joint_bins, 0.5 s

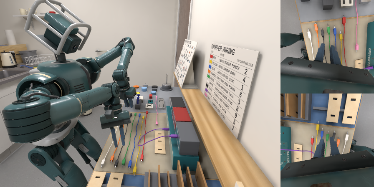R joints 110 58 -107 134 -97 96 -35, 360 -259 99, 18 -29 -94, -94 -34 -8, 18. L joints 122 18 -115 123 -78 79 -14, 347 87 99, 17 26 -95, 94 -35 7, 18. Torso joints 358. Base. Camera 492 -765 506, -9 93 -36, 100 9 -1

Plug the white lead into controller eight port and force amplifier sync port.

107 125 115 147 129 141 212 41 116 131 110 150 130 122 198 41 128 128 128 128
